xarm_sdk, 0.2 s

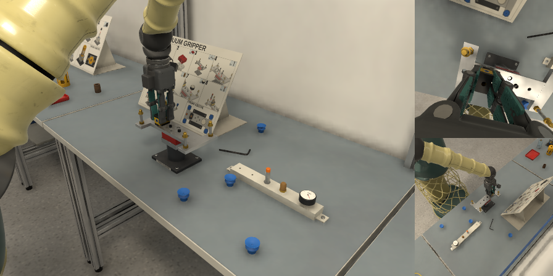R 689 -58 135, 0 0 -100, -28 -96 0, 25. Camera -61 -647 576, 76 44 -48, 50 -87 -1
arm.set_servo_cartesian([689.5, -57.7, 134.7, 179.9, -0.1, -16.1])
arm.set_gripper_position(192)

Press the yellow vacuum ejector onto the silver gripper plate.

arm.set_servo_cartesian([689.2, -57.5, 132.4, 179.8, -0.1, -16.2])
arm.set_gripper_position(0)
